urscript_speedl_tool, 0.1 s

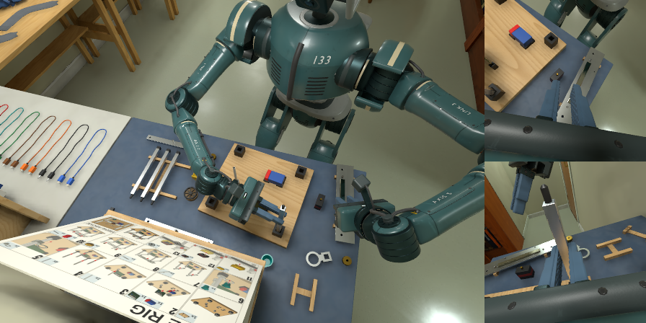R 58 654 221, 88 26 -41, -42 0 -91, 11. L 218 620 247, -6 77 64, 100 0 10, 17. Base. Camera 805, -5 86 51, 100 6 0

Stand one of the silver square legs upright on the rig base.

speedl(in_tool([-0.005, -0.001, 0.001, 0.00, 0.04, 0.00]), a=5) # right
rq_move(205) # right
speedl(in_tool([0.000, 0.000, 0.000, 0.00, 0.00, 0.00]), a=5) # left
rq_move(215) # left
set_base([0.000, 0.000, 0.00])
